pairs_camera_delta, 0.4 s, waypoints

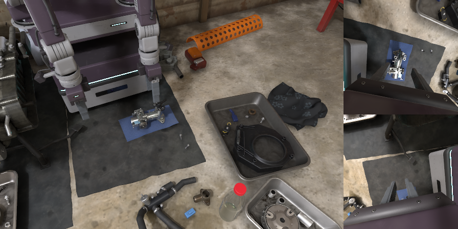R -306 -9 837, 0 65 76, -41 -69 59, 30. L -72 -83 928, 2 72 69, 35 64 -68, 70. Camera 813, 0 -65 -76

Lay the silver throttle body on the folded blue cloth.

done
